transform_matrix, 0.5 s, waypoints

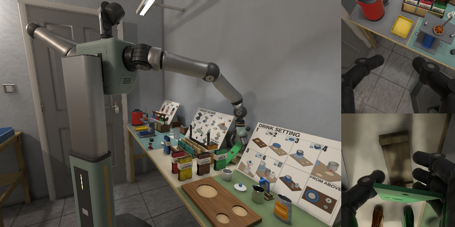R 437 -680 882, -2 -3 -100, -47 -88 3, 35, tips 0 -26 145, 23 27 146, 0 26 146, -23 26 146. L 415 421 1322, 62 -17 -77, -25 -97 0, 36, tips 0 28 145, 23 -102 129, 0 -26 147, -23 -100 132. Base. Camera -624 -772 1296, 86 47 -19, 48 -88 -1
right matrix: 0.880 -0.475 -0.020 0.437 -0.475 -0.880 -0.027 -0.680 -0.005 0.033 -0.999 0.882; gripper: 0.035; thumb: 0.000 -0.026 0.145; index: 0.023 0.027 0.146; middle: 0.000 0.026 0.146; ring: -0.023 0.026 0.146
left matrix: 0.744 -0.255 0.618 0.415 -0.193 -0.967 -0.166 0.421 0.640 0.005 -0.769 1.322; gripper: 0.036; thumb: 0.000 0.028 0.145; index: 0.023 -0.102 0.129; middle: 0.000 -0.026 0.147; ring: -0.023 -0.100 0.132
base: 0.000 0.000 0.000

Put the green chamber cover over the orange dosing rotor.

right matrix: 0.879 -0.476 0.037 0.440 -0.473 -0.879 -0.056 -0.683 0.060 0.032 -0.998 0.864; gripper: 0.042; thumb: 0.000 -0.031 0.145; index: 0.023 0.029 0.146; middle: 0.000 0.028 0.146; ring: -0.023 0.029 0.146
left matrix: 0.739 -0.255 0.623 0.415 -0.192 -0.967 -0.167 0.421 0.645 0.004 -0.764 1.322; index: 0.023 -0.103 0.129; ring: -0.023 -0.103 0.129
